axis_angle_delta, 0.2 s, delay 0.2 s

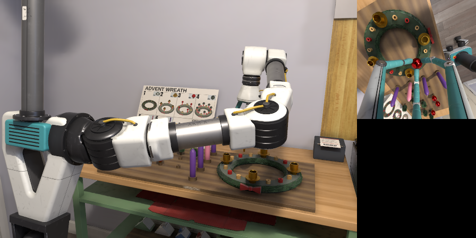R 522 -458 1009, -2 5 -100, -60 80 5, 25, tips 0 -18 198, 17 10 199, -17 10 199. Base. Camera -540 -656 1371, 89 38 -25, 39 -92 -1

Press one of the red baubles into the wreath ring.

position: -1.5 -11.1 -4.1; rotation: -0.98 -0.16 -0.08 0.5; gripper: 1.1; thumb: 0.0 1.7 -0.5; index: -2.3 -1.4 -1.0; middle: 2.3 -1.4 -1.0
base: 0.0 0.0 0.0
